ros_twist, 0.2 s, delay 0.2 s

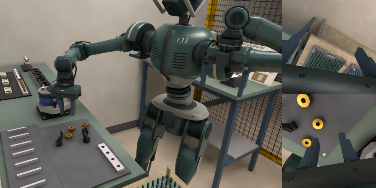R 451 -261 79, 0 0 -100, 52 -85 0, 38. L 253 291 302, 0 0 -100, 0 100 0, 110. Base. Camera 934 519 536, -72 -58 -38, -64 76 6

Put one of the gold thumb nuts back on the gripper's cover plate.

right_twist: {linear: {x: 0.000, y: 0.029, z: -0.052}, angular: {x: -0.01, y: 0.00, z: -0.10}}
right_gripper: {position: 0.038}
left_twist: {linear: {x: 0.000, y: 0.000, z: 0.000}, angular: {x: 0.00, y: 0.00, z: 0.00}}
left_gripper: {position: 0.110}
cmd_vel: {linear: {x: 0.000, y: 0.000}, angular: {z: 0.00}}
